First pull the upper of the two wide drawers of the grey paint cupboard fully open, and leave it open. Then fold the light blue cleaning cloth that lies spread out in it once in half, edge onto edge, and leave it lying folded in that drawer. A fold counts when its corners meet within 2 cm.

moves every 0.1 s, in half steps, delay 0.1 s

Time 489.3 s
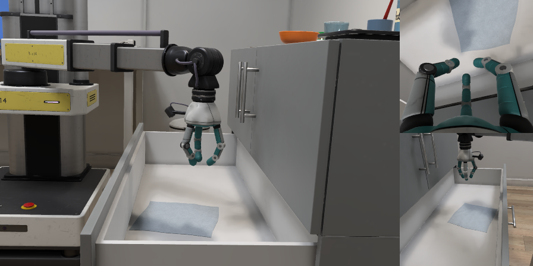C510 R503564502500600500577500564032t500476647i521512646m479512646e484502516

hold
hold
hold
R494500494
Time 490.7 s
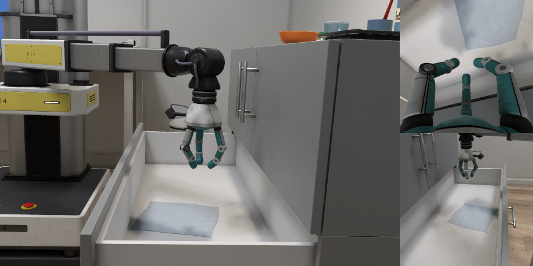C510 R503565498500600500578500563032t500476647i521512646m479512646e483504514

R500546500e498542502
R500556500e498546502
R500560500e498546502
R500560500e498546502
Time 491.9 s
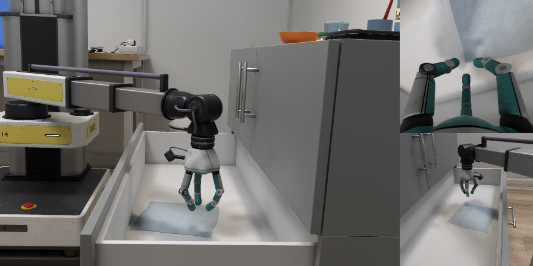C510 R503594498500600500578500563032t500476647i521512646m479512646e483534514

R500558500e498546502
R500556500e498546502
R498550500e498546502
R498538500e498538502
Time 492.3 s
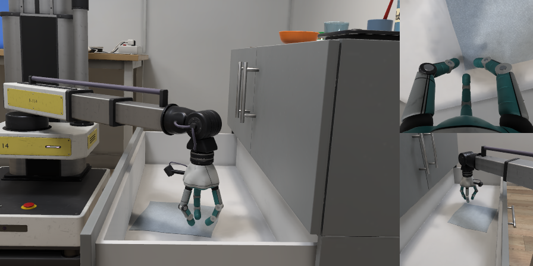C510 R503604498500600500578500563032t500476647i521512646m479512646e483544514

R500520500e498522502
hold
hold
hold
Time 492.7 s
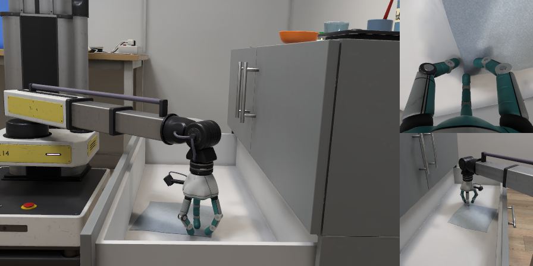C510 R503608498500600500578500563032t500476647i521512646m479512646e483546514

hold
hold
R500504500
R500506500
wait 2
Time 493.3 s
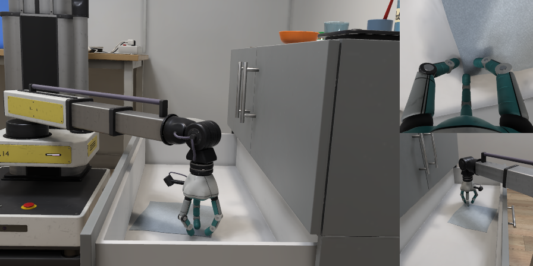C510 R503609498500600500578500563032t500476647i521512646m479512646e483547514

hold
hold
R500504500
R500506500
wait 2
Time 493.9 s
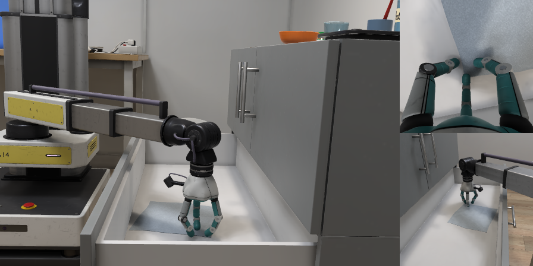C510 R503609498500600500578500563032t500476647i521512646m479512646e483548514

hold
Rt500504500i498499501m502499501
Rt500505500i497498501m503498501
Rt500505500i496498501m503498501
Rt500505500i496498500m504498500
Rt500505500i496498500m504498500
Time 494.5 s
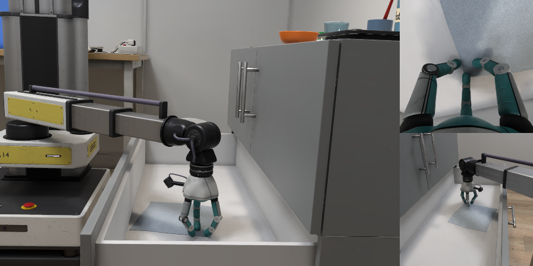C510 R503609499500600500578500563025t500481647i518510647m482510646e483548514

Rt500505500i496498500m504498500
Rt500505500i496498500m503498501
Rt500505500i496498500m503498501
Rt500505500i496498501m503498501
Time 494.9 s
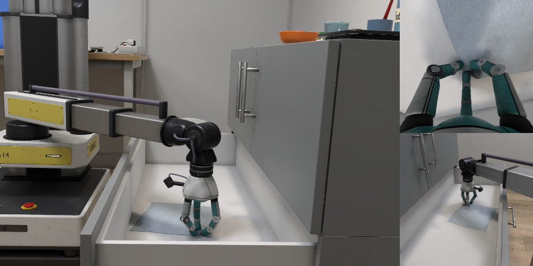C510 R503609498500600500578500563013t500487647i513508646m487507646e483548514

Rt500505500i496498500m504498500
Rt500505500i496497500m504498500
Rt500505500i496497500m504498500
Rt500506499i496497500
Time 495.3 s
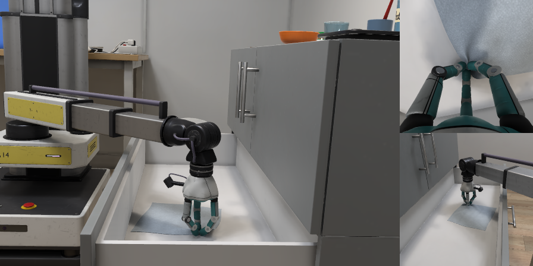C510 R503609498500600500578500562003t500492647i509506647m491505646e483548514

Rt500507499i495497500m500499500
Rt500508496i492494495m508495495
Rt500518490i480488486m520488487
Rt500526482i471482475m530482476
Rt500527482i470481474m531482475
Rm530482475
hold
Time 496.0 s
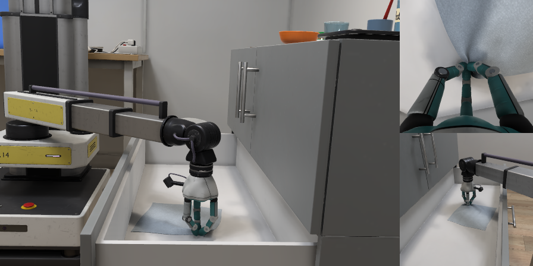C510 R502609498500600500578500562000t500494647i507505647m493504646e483548514

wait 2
R502502502496500498500
R502500502490500496500
R502500504480500496500
R502496506472500494500
R502490510466500495500
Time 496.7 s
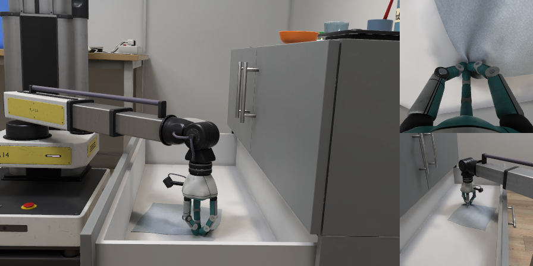C510 R503609499501600490578505562000t500494647i507505647m493504646e481548521

R500484514466500493500
R502480520466500493500
R502476524466500495500
R505472530464500495500
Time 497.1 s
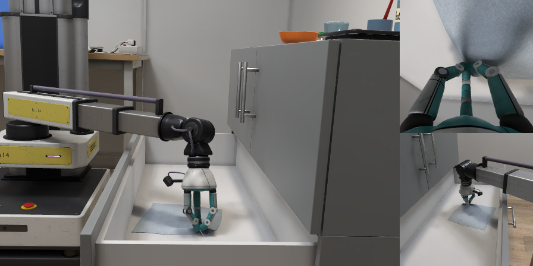C510 R503606501506594467579516560000t500494647i507505646m493504646e478548537

R505468534464500495500
R505464540466500495500i474485477m526484477
R507460546466500495500t500524483i473485477
R509458554466500493500
